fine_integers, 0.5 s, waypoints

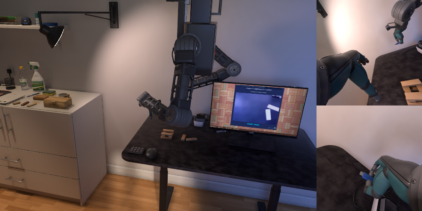R 128 -348 127, -1 -1 -100, 11 -99 1, 6, tips 18 32 106, 19 61 108, 7 46 63, -10 43 55. L 294 -27 194, -3 -38 -92, -34 87 -35, 96, tips 15 12 123, 21 -106 124, 4 -106 125, -13 -107 122. Base. Camera -122 1474 820, 22 -91 -35, -97 -24 2
12837,-34801,12713,31229,1646,-130,627,1770,3182,10629,1876,6058,10757,651,4559,6264,-998,4311,5538,29383,-2746,19410,5079,-29454,5710,9600,1504,1198,12309,2111,-10566,12424,397,-10619,12530,-1255,-10690,12154,0,0,0

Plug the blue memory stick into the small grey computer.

12818,-34742,12699,31233,1649,-121,0,1826,3643,10346,2000,5262,10284,654,4516,6306,-995,4266,5576,29366,-2691,19400,5084,-29457,5708,9600,1504,1198,12309,2111,-10566,12424,397,-10619,12530,-1256,-10691,12154,-13938,67,-36
